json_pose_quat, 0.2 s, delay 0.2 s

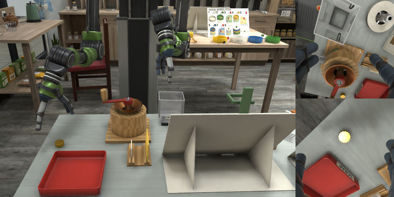R 558 -335 869, 0 0 -100, -82 57 0, 126, tips 0 -75 146, 12 74 147, -12 74 147. L 426 100 994, 0 1 -100, 97 23 0, 84, tips 0 51 146, 12 -51 147, -12 -51 147. Base. Camera 1419 -36 1356, -90 6 -43, 6 100 1
{"right": {"position": [0.558, -0.335, 0.869], "rotation": [0.000, 0.462, -0.887, -0.002], "gripper": 0.126, "thumb": [0.000, -0.075, 0.146], "index": [0.012, 0.074, 0.147], "middle": [-0.012, 0.074, 0.147]}, "left": {"position": [0.426, 0.100, 0.994], "rotation": [0.002, -0.620, -0.785, -0.003], "gripper": 0.084, "thumb": [0.000, 0.051, 0.146], "index": [0.012, -0.051, 0.147], "middle": [-0.012, -0.051, 0.147]}, "base": [0.000, 0.000, 0.000]}

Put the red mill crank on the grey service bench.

{"right": {"middle": [-0.012, 0.074, 0.146]}, "left": {"position": [0.441, 0.019, 0.983], "rotation": [0.000, -0.673, -0.739, 0.000], "gripper": 0.071, "thumb": [0.000, 0.040, 0.145], "index": [0.012, -0.043, 0.147], "middle": [-0.012, -0.043, 0.147]}}
